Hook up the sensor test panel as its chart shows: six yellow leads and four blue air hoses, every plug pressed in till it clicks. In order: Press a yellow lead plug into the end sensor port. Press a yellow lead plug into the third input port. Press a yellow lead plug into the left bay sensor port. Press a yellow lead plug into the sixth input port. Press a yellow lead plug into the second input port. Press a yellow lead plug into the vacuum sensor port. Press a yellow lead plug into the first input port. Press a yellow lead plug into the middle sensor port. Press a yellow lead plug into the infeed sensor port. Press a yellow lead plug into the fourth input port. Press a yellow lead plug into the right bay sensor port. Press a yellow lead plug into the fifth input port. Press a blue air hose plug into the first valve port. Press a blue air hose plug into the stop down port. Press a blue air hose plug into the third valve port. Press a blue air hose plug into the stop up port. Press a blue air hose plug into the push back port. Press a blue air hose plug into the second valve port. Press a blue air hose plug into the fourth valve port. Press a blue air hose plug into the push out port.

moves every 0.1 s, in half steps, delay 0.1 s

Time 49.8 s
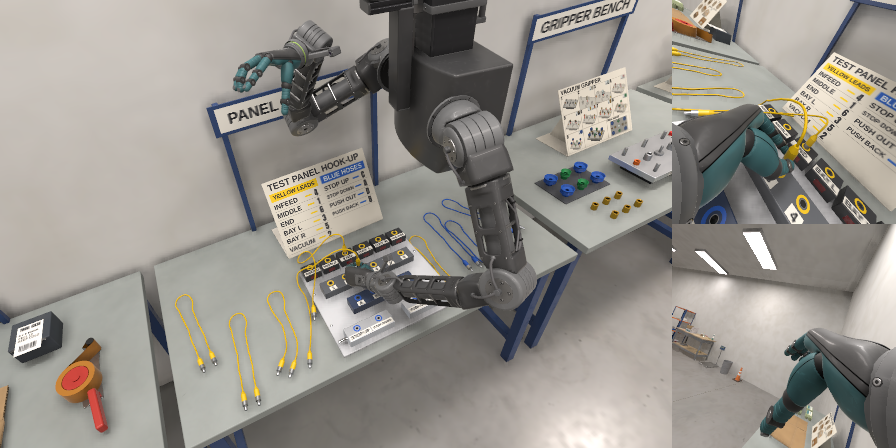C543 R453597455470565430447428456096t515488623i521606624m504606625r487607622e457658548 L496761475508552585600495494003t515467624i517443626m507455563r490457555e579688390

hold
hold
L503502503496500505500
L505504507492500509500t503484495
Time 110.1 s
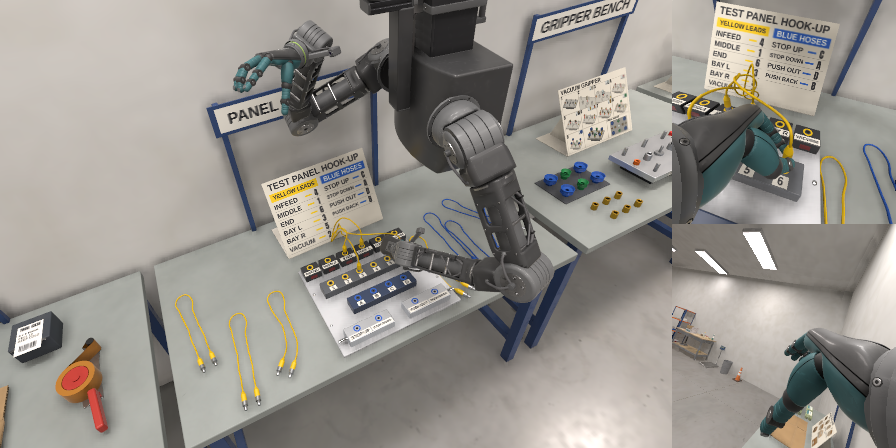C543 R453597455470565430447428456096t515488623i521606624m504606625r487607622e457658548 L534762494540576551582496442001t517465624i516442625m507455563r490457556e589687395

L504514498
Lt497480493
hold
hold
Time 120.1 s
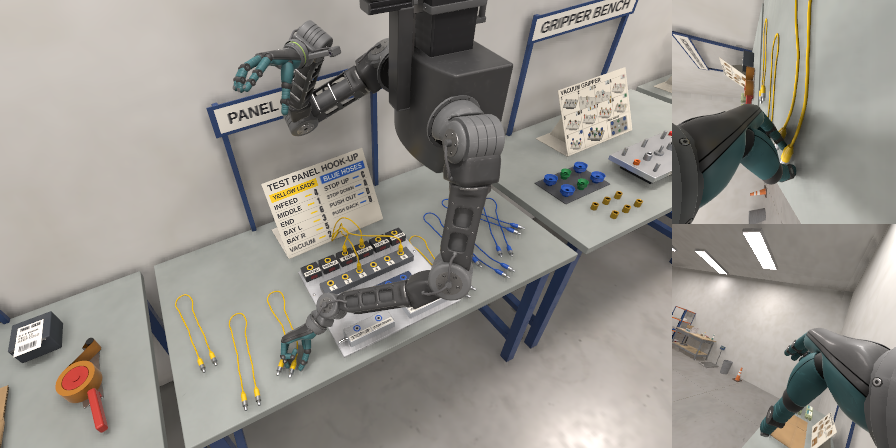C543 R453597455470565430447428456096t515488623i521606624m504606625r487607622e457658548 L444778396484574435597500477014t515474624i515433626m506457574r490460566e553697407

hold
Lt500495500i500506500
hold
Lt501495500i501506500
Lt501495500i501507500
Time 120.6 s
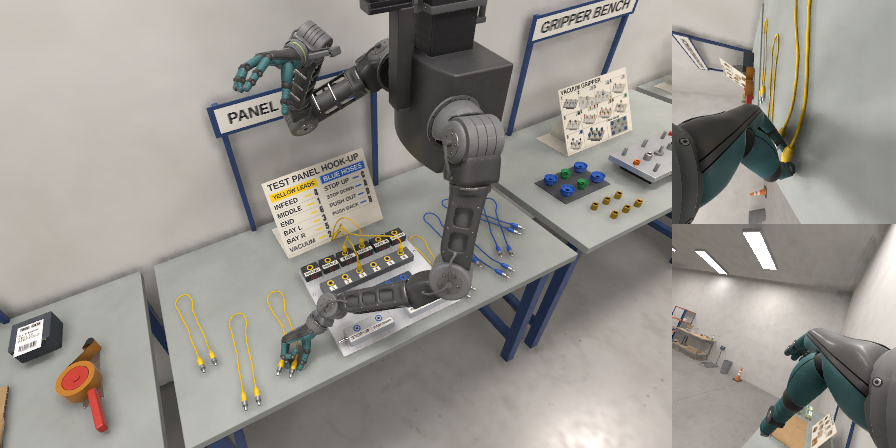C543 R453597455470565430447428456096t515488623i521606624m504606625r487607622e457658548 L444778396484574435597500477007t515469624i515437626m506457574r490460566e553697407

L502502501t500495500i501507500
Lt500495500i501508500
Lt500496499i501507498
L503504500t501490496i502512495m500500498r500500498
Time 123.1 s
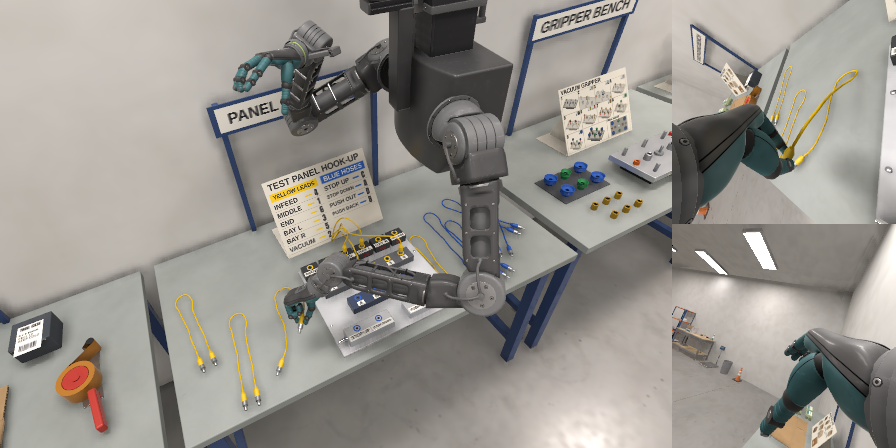C543 R453597455470565430447428456096t515488623i521606624m504606625r487607622e457658548 L454743413493596474596500474002t515466624i516442626m506455562r490457555e564687387

L525456548536502489500
L526466549538502490500
L530476550538502490500
L531486556537504488500t502478491i504522490
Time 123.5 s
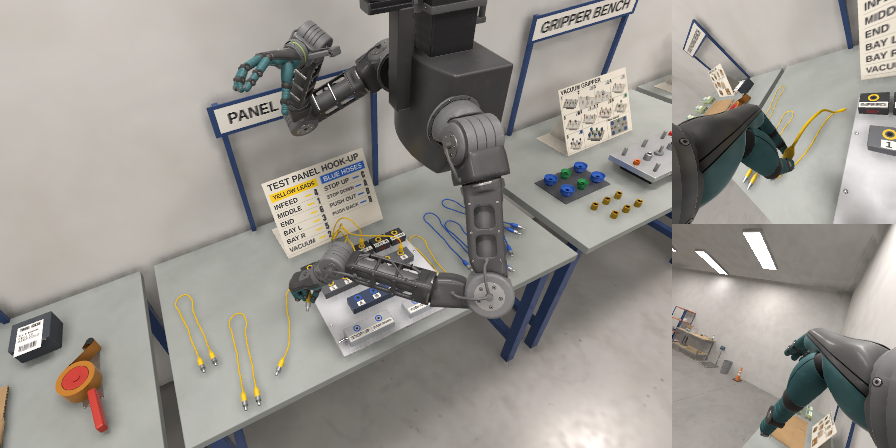C543 R453597455470565430447428456096t515488623i521606624m504606625r487607622e457658548 L461734426501600504596501472002t515465624i516442626m506455562r490457555e567684382

L531492559537504488500t502485495i503516494
L528498559536502489500t502486495i503515494
L530502560536502489500t502489497i500512496
L531502562536502489500i501511496
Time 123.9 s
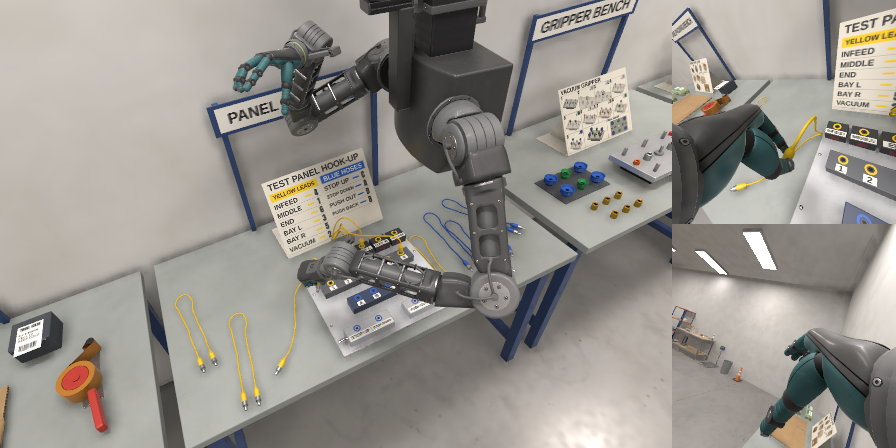C543 R453597455470565430447428456096t515488623i521606624m504606625r487607622e457658548 L468733440509595530595500470003t515466624i517442626m506455562r490457555e569684383

L534502561535502488500
L536502566536502486500i501511496
L536506568537502488500
L537516570536504489500
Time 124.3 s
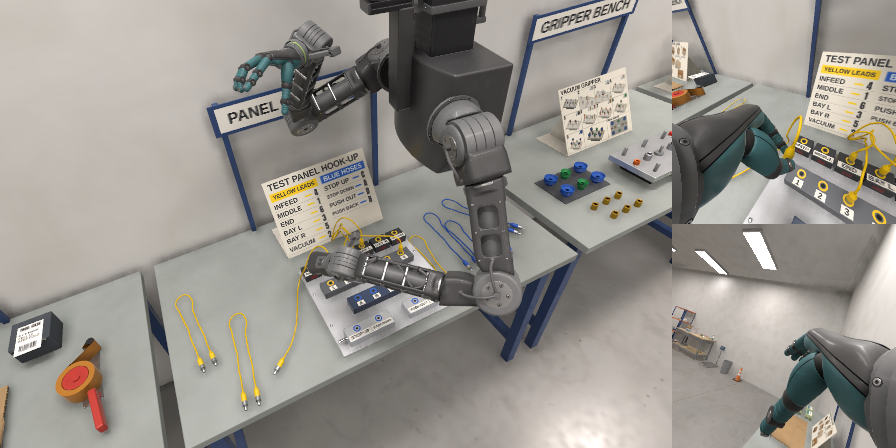C543 R453597455470565430447428456096t515488623i521606624m504606625r487607622e457658548 L475733453517584551595500468003t516466625i516442626m506455562r490457555e572686386

L537536567535504488500
L531562559533502489500
L524582545528500490500
L515588526515500495500t500489496i502512496
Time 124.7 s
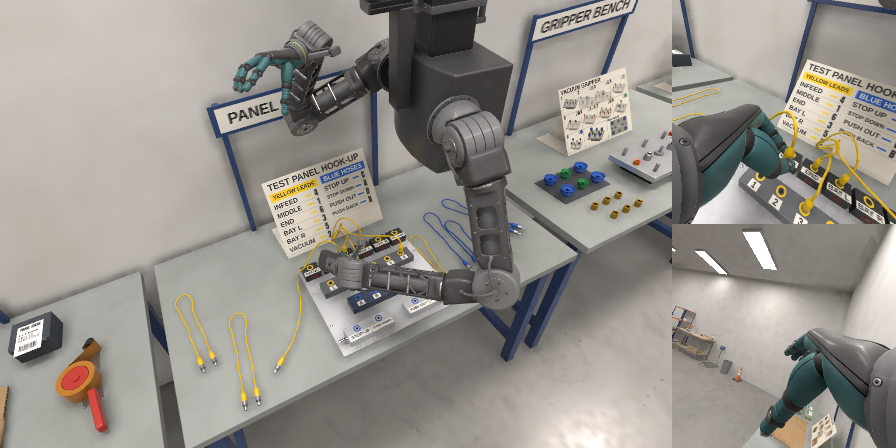C543 R453597455470565430447428456096t515488623i521606624m504606625r487607622e457658548 L482742468525567570594500467003t516466625i516442626m506455562r490457555e574690393

L505582512t500486495i502514495m500500501
L502568504t501484494i503516494
L502550501t501482494i503519493
L501528498t501481493
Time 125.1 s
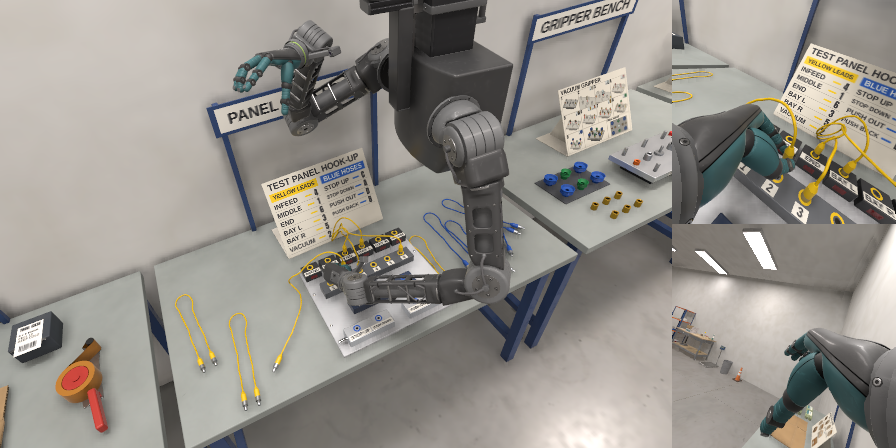C543 R453597455470565430447428456096t515488623i521606624m504606625r487607622e457658548 L484759470526564573594500466002t516466624i516442626m506455563r490457555e572695402

L500512497t501488497i502513496
Lt500490497i502511496
L500500500
hold
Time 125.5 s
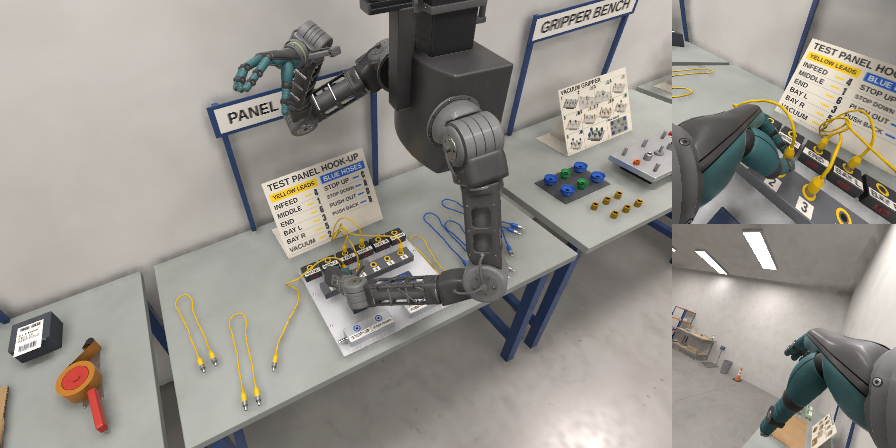C543 R453597455470565430447428456096t515488623i521606624m504606625r487607622e457658548 L484761470526564573594500467003t516466624i516442626m506455563r490457555e572696403

hold
L500500500493500505500t501487496i502513496
L498500499488500511500t501484495i503515495
L500504500491500508500t501484494i503516494
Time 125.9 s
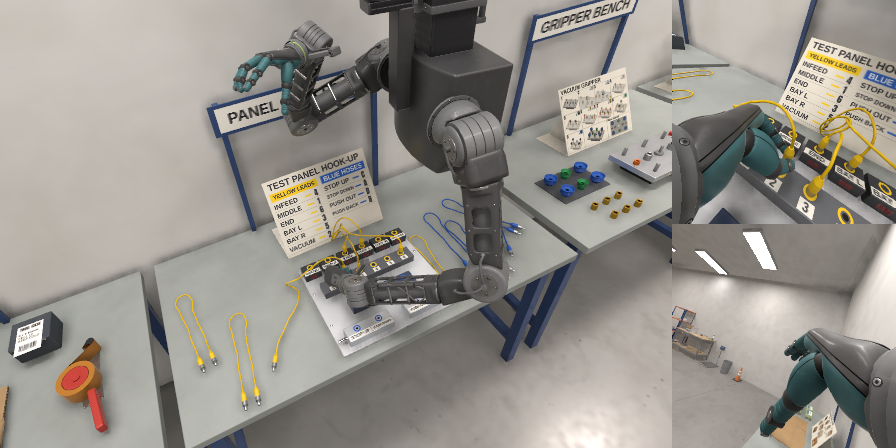C543 R453597455470565430447428456096t515488623i521606624m504606625r487607622e457658548 L483761470523568570594502466003t516466624i516442626m506455563r490457555e573695402

L501508498
L500512500
L498514499
hold
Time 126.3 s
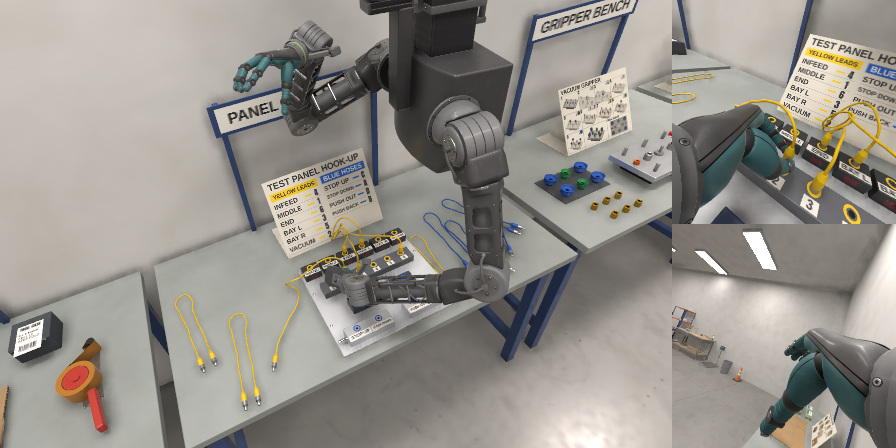C543 R453597455470565430447428456096t515488623i521606624m504606625r487607622e457658548 L483763470523569569594503466002t516466624i517442626m506455563r490457555e573696402

Lt501482494i502517493
Lt501479492i503521491
Lt501476490i503524489
Lt502473489i505527488
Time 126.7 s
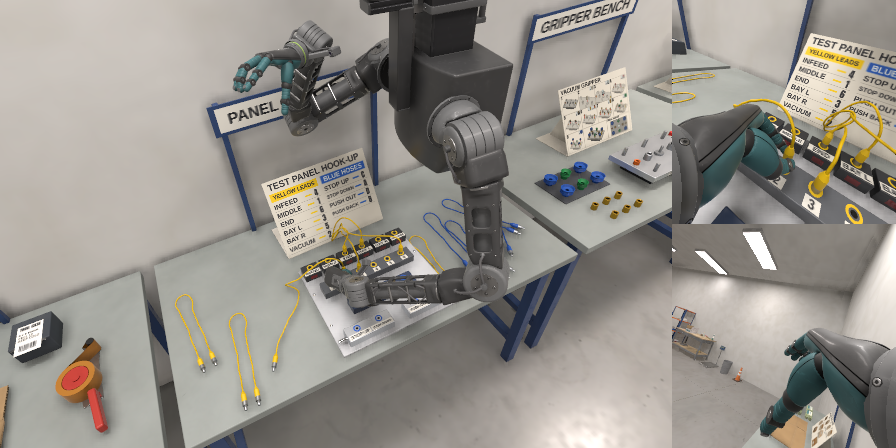C543 R453597455470565430447428456096t515488623i521606624m504606625r487607622e457658548 L483763470523569569594503466002t516466624i516442626m506455563r490457555e573696403

Lt502470486i505529485
L500500500t501476490i503524489m500500499
L500492500
L500484500t501480492i503521491
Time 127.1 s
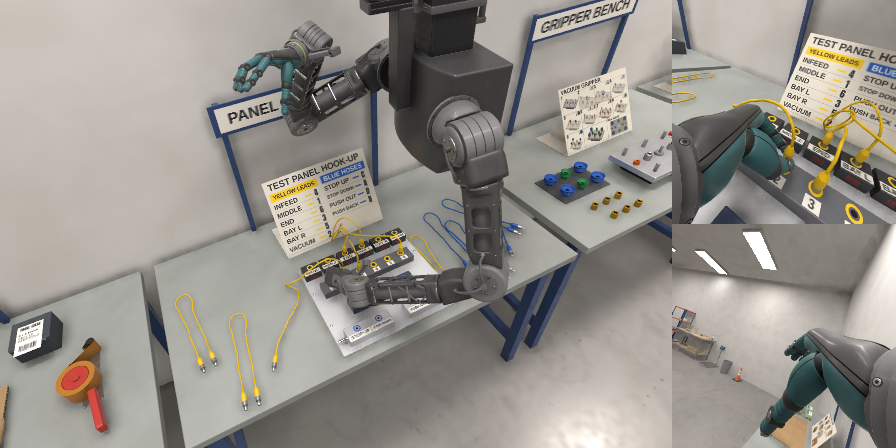C543 R453597455470565430447428456096t515488623i521606624m504606625r487607622e457658548 L483763470523569568594502466002t516465624i517442626m506455563r490457555e573696403

L499480502t502482494i502518493
L500486500t502481493i502520492
Lt502485495i500516494
hold
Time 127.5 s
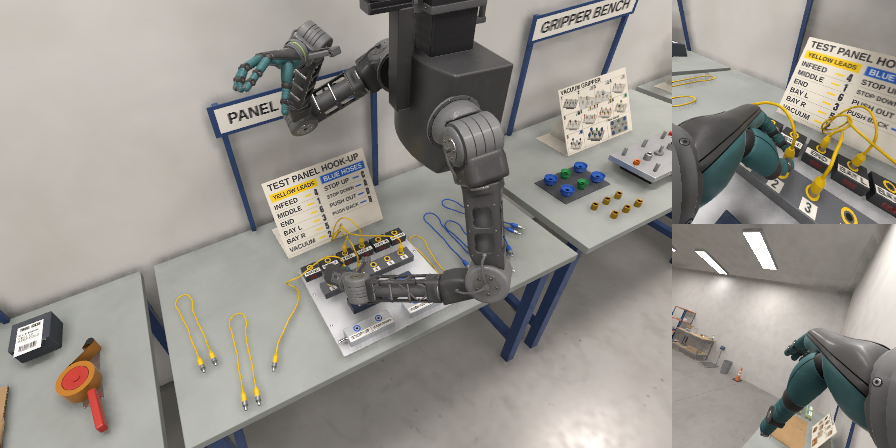C543 R453597455470565430447428456096t515488623i521606624m504606625r487607622e457658548 L483760470523569568594503466002t515465624i521442626m506455562r490457555e573695401

Lt504485495i498517493
Li502516494
hold
hold
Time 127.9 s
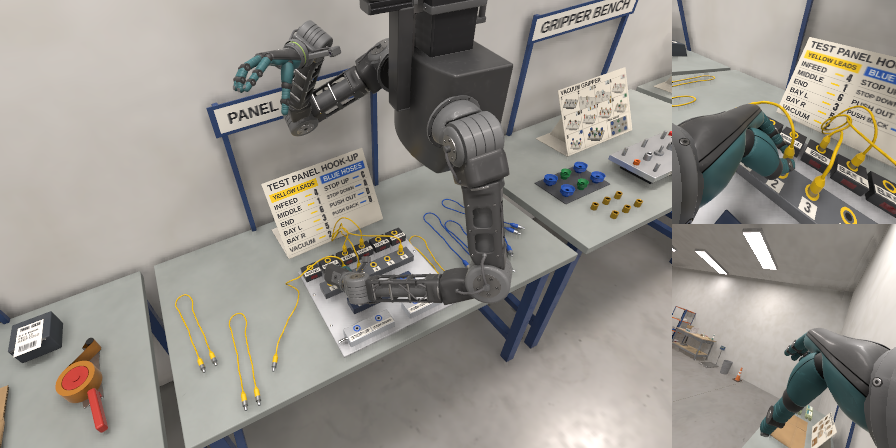C543 R453597455470565430447428456096t515488623i521606624m504606625r487607622e457658548 L483760470523569568594502466002t517466624i517442626m506455562r490457555e574695401

L498500499494500495500
L498498499489500488500
L497498500488500487500
L499500502488500487500
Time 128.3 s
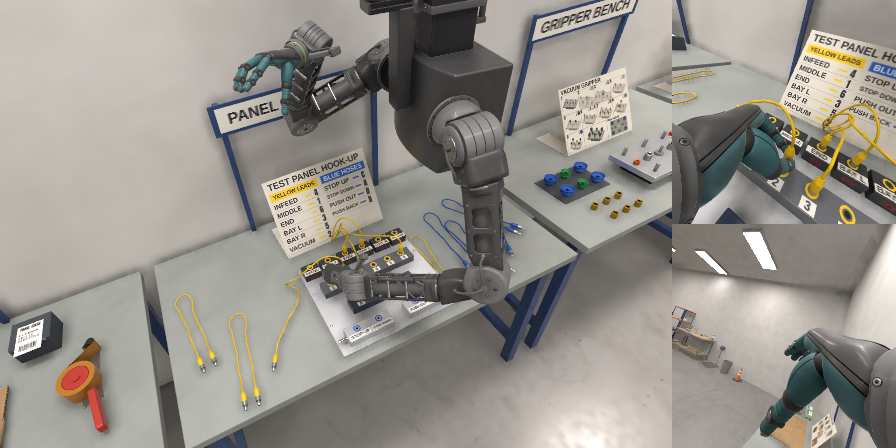C543 R453597455470565430447428456096t515488623i521606624m504606625r487607622e457658548 L483760470526571565594496467002t517466624i518442626m506455562r490457555e572695400

L500502500
L498502499497502497500
L501502498
L500500500
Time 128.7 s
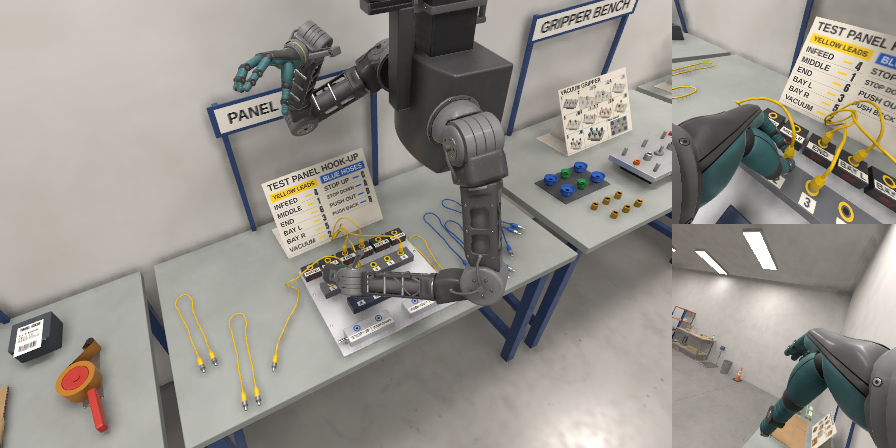C543 R453597455470565430447428456096t515488623i521606624m504606625r487607622e457658548 L483760469530573562594489466002t517466624i518442626m506455562r490457555e570695399

hold
hold
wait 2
L503502500505500512500
L503506500508500521500
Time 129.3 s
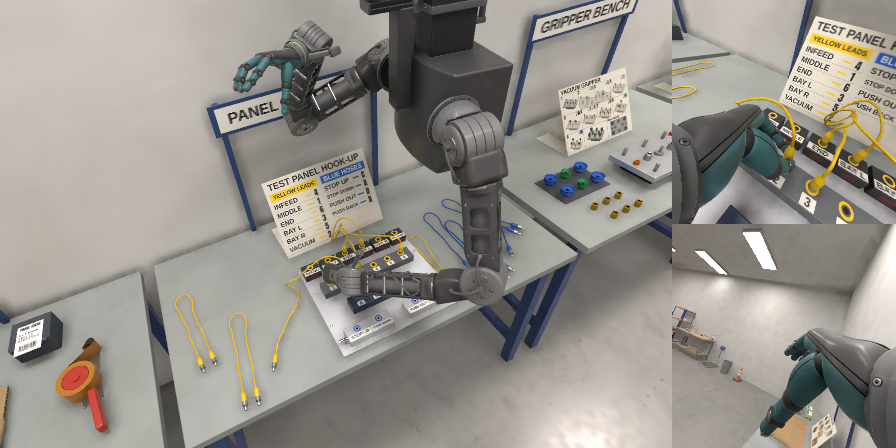C543 R453597455470565430447428456096t515488623i521606624m504606625r487607622e457658548 L483760470530573562594491466002t517466624i518442626m506455562r490457555e570695399

L506510500505500515500t501483494i501518493m500500501
L500508500t502484495i501516494
L497510500
L498512499
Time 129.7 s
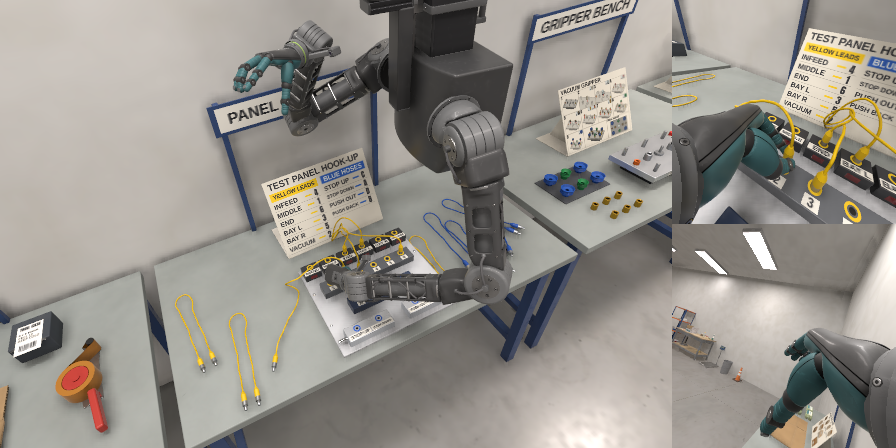C543 R453597455470565430447428456096t515488623i521606624m504606625r487607622e457658548 L483762470523573564594501466002t518466624i516442626m506455563r490457555e573695401

Lt500483494i503518493
Lt498480493i503521491
L504508498t498477491i503525489
Lt499474489i504528487
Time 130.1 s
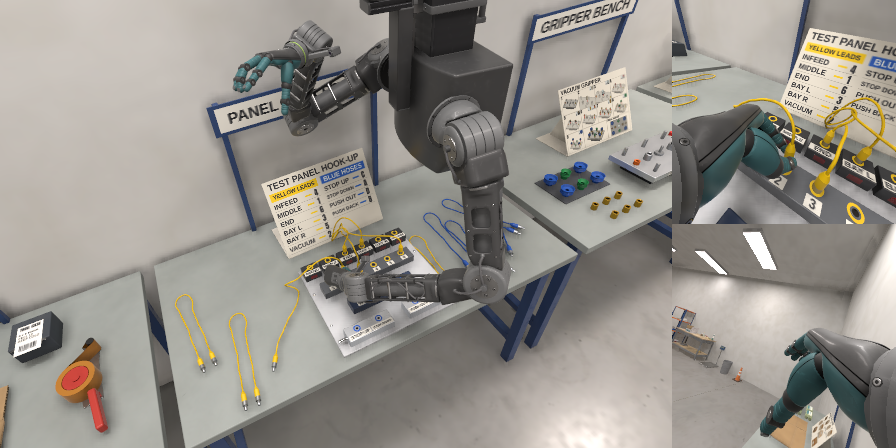C543 R453597455470565430447428456096t515488623i521606624m504606625r487607622e457658548 L483763470523573564594501466002t520465624i517442626m506455563r490457555e572695401

Lt499471487i505531484
Lt499469485i506533482
L506504500t498472487i506531484
L507496498t498474489i506529486
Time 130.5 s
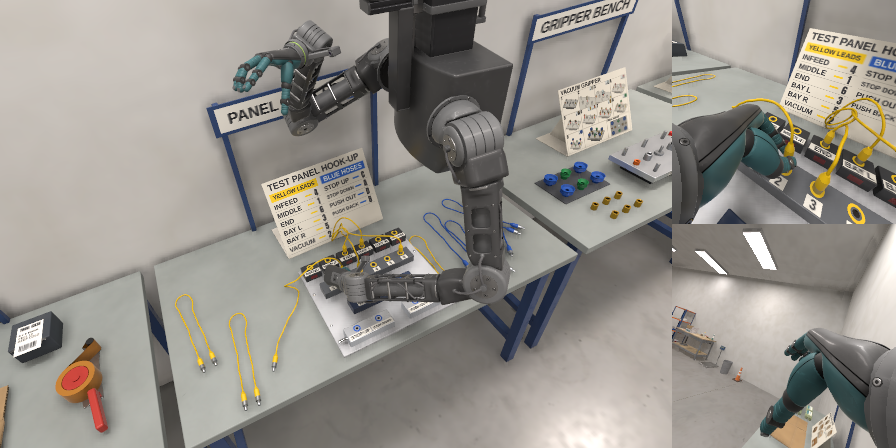C543 R453597455470565430447428456096t515488623i521606624m504606625r487607622e457658548 L483763470523573564594501466001t520464624i516442626m506455563r490457555e572695401

L504490498t497476490i505528487
L501486498t498477491i505526488
L499486502t497485495i503518493m500500499
Lt498490497i502513496
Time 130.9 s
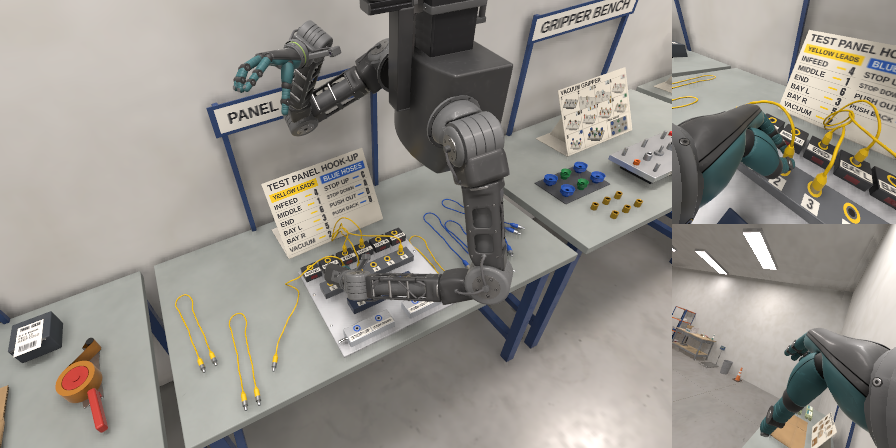C543 R453597455470565430447428456096t515488623i521606624m504606625r487607622e457658548 L483760469523573564594500466002t516465624i516442626m506455563r490457555e573694400

Li502512496
Lt501489497
hold
hold
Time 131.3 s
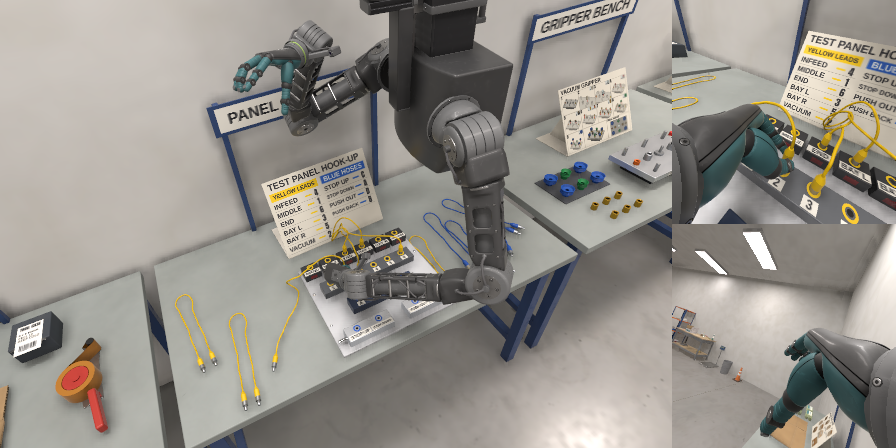C543 R453597455470565430447428456096t515488623i521606624m504606625r487607622e457658548 L484760470523573564594500466003t515467625i516442626m506455562r490457555e573694400

L500504500502500494500
L500508500504500490500t501484494i502515494m500500501
L499510502i503516494
L500510500t502483494
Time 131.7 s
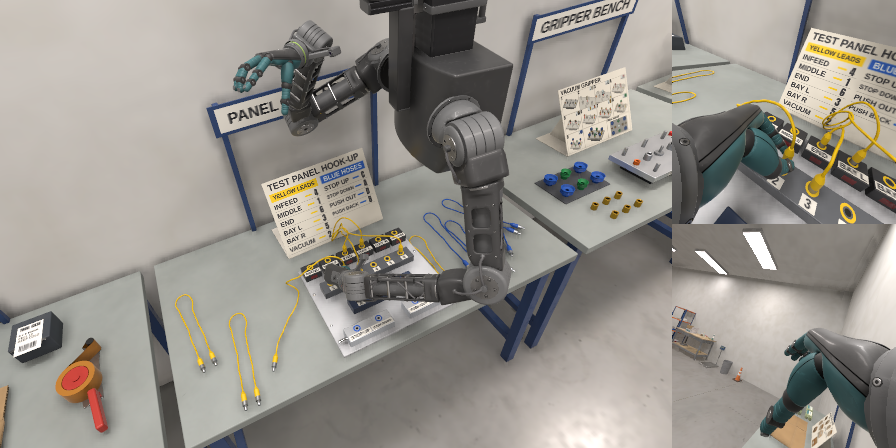C543 R453597455470565430447428456096t515488623i521606624m504606625r487607622e457658548 L484761470526571565594497466003t515466624i516442626m507455562r490457555e572695400

L500512500
L500514500
L500512500t501482494i503518493
Lt499480492i503521491
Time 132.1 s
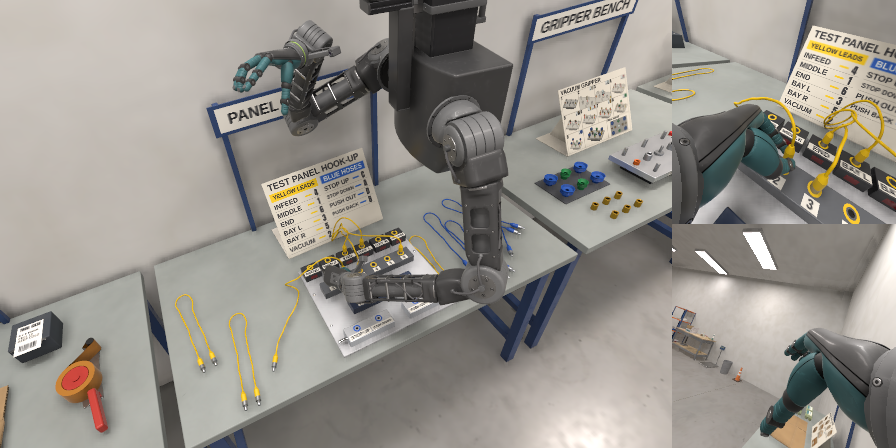C543 R453597455470565430447428456096t515488623i521606624m504606625r487607622e457658548 L483763470526571566594497466002t517466624i517442626m507455563r490457555e571695401

Lt499477491i503525489
L506508500t499474489i503528486
Lt499471487i504531484
Lt500468485i506533482
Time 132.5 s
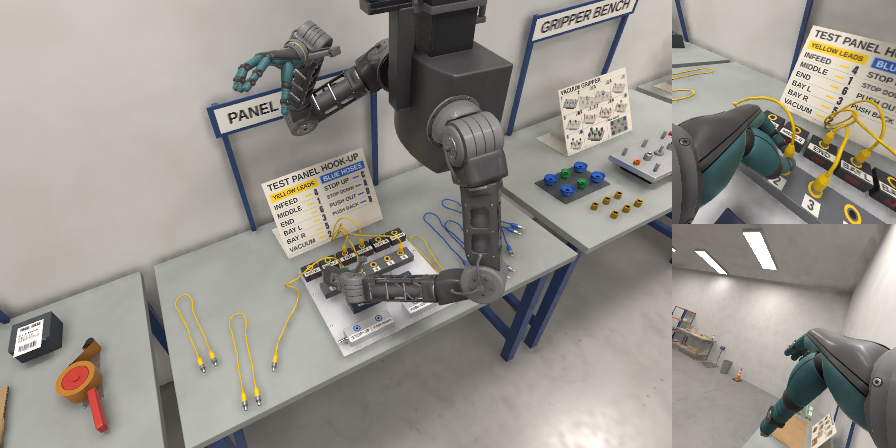C543 R453597455470565430447428456096t515488623i521606624m504606625r487607622e457658548 L483763470526571566594497466001t518465624i516442626m507455563r490457555e571695401

Lt500470486i506532483
L506500500t499473488i505530485
L506492500t499475489i506528486
L506488500t499476490i505527487
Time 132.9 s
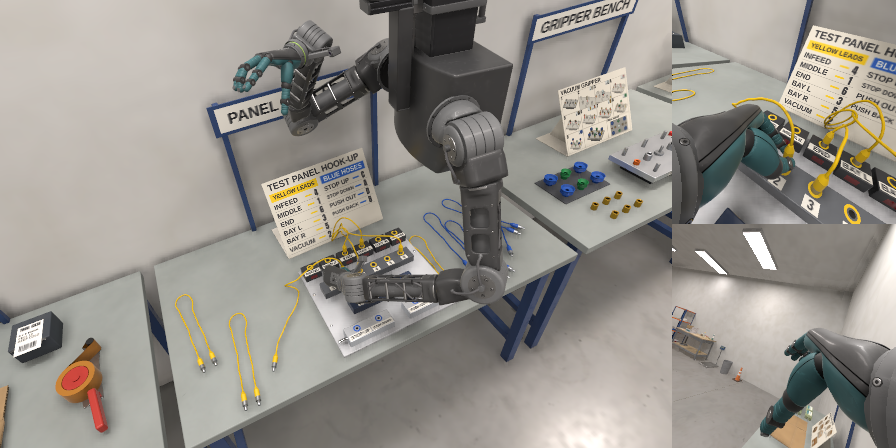C543 R453597455470565430447428456096t515488623i521606624m504606625r487607622e457658548 L483762470526571565594497466001t517465624i516442626m507455563r490457555e571695401

L503486500t500482493i504521491m500500499
L500490500t499490497i502513496
Li502512496
Lt500489497
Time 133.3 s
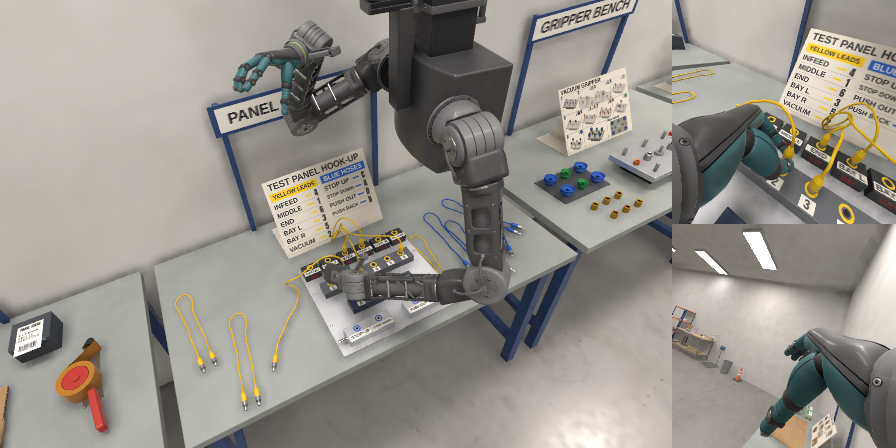C543 R453597455470565430447428456096t515488623i521606624m504606625r487607622e457658548 L484760470526571565594497466003t515466624i516442626m507455562r490457555e572695400

hold
hold
hold
L500504500500500503500t501486496i502513495m500500501
L500508500499500504500t502484495i503516494
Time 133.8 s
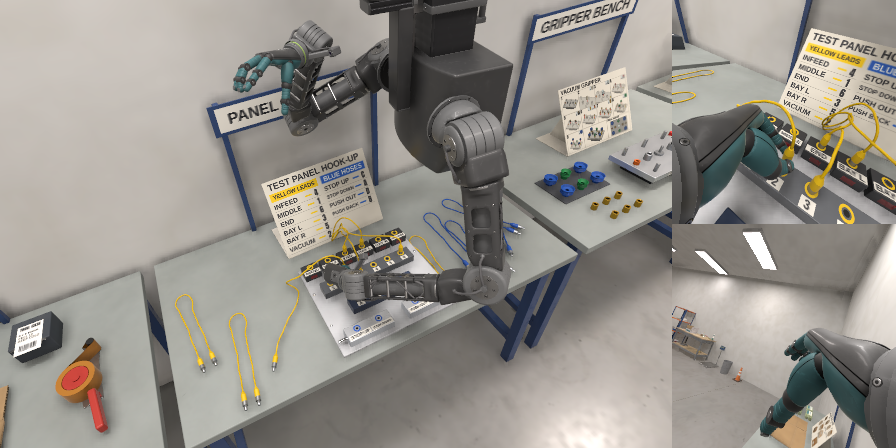C543 R453597455470565430447428456096t515488623i521606624m504606625r487607622e457658548 L484760470526571565594497466003t514467624i516442626m507455562r490457555e572695400

L501510498
L500510500t502483495
L500512500
L500514500
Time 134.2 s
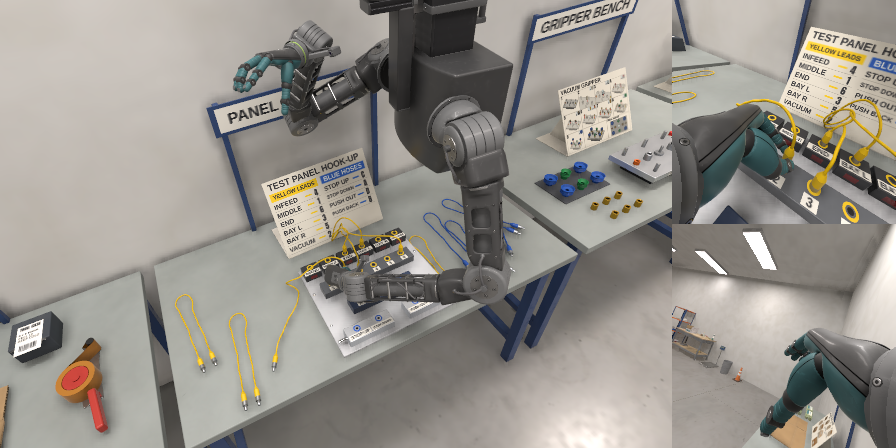C543 R453597455470565430447428456096t515488623i521606624m504606625r487607622e457658548 L484762470525572565594498466002t515466624i517442626m507455563r490457555e572695400

Lt501481493i503519492
L504510498500500500500t500478491i503523490
Lt499475489i503526488
Lt500472487i503529485
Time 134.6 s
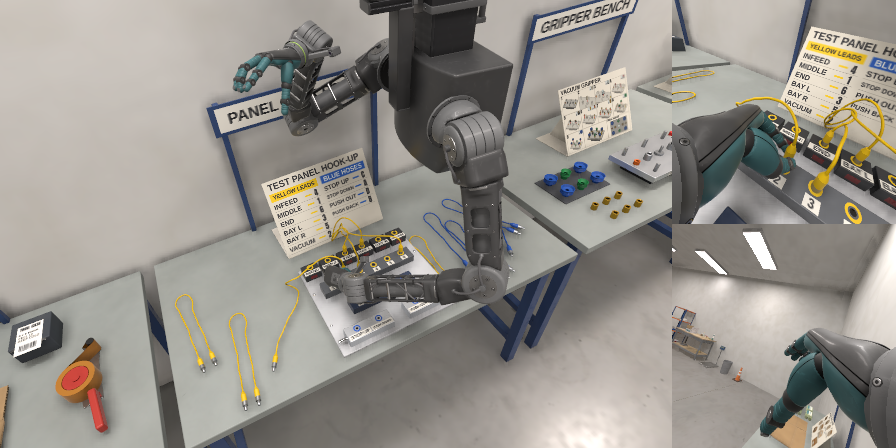C543 R453597455470565430447428456096t515488623i521606624m504606625r487607622e457658548 L483763470525571566594499466002t518465624i519442626m507455563r490457555e572695401

Lt500470486i503532483
L504500498t500473488i504530485
L506494500t500475489i505528486
L504488501t500476490i504527487
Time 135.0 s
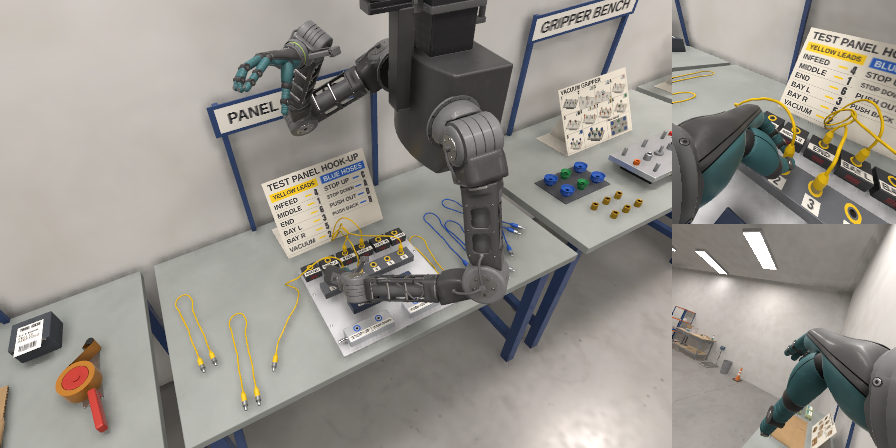C543 R453597455470565430447428456096t515488623i521606624m504606625r487607622e457658548 L483762470525572565594499466001t516465624i517442626m507455563r490457555e572695401

L502486501t501479492i504523490
Lt500487496i503515494m500500499
Lt500490497i502512496
hold
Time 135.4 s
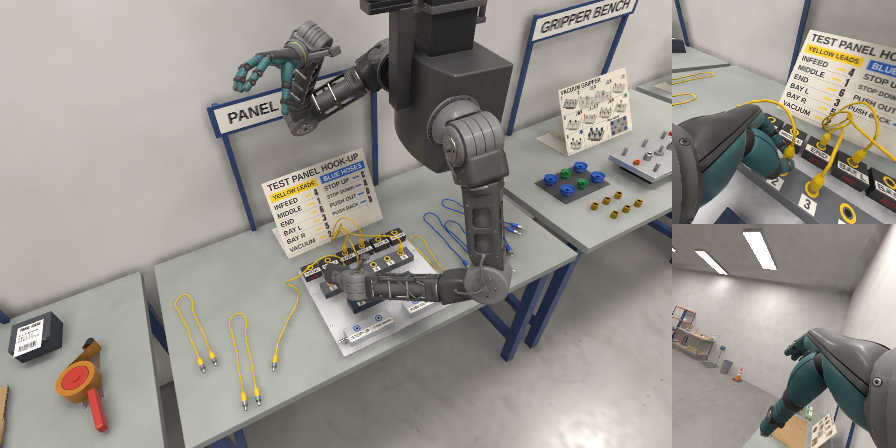C543 R453597455470565430447428456096t515488623i521606624m504606625r487607622e457658548 L484760470525572565594499466003t516466624i516442626m507455562r490457555e573695400

hold
hold
L498504499503500503500
L500510497506498502500t501485495i503515494m500500501
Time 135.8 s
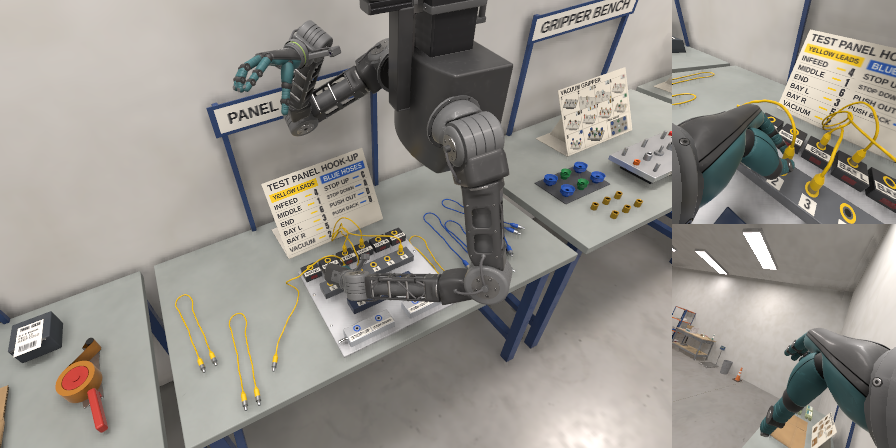C543 R453597455470565430447428456096t515488623i521606624m504606625r487607622e457658548 L484761470525572565594499466003t515466624i516442626m507455562r490457555e573695400

L500510497t501484495i503516494
L500508500
L500510500
L500514500
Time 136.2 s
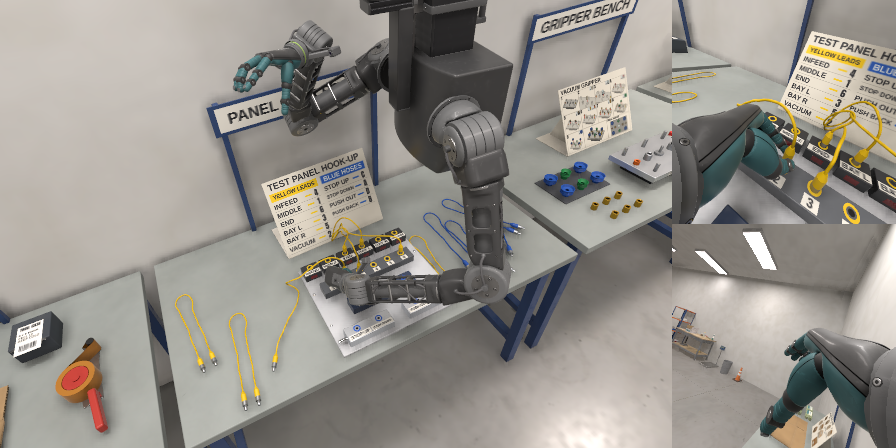C543 R453597455470565430447428456096t515488623i521606624m504606625r487607622e457658548 L484762469523570567594501467003t516466624i517442626m507455563r490457555e573695401

L503512500500502500500t500481493i502519492
Lt500477491i503523490
L503506500t500474489i504525488
Lt501472487i506528486
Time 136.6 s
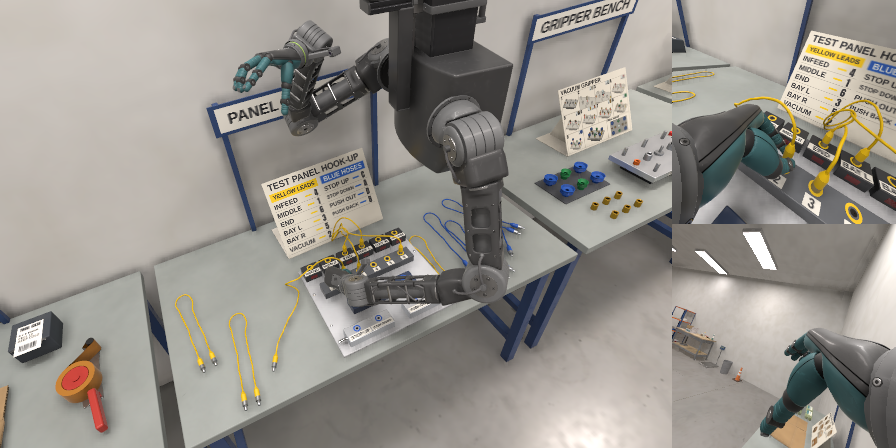C543 R453597455470565430447428456096t515488623i521606624m504606625r487607622e457658548 L483763470524570568594501466002t517466624i516442626m507455563r490457555e572695402

Lt501469486i506531484
L504504498t501471486
L504496498t500473488i505529486
L503488500t500475489i505527487
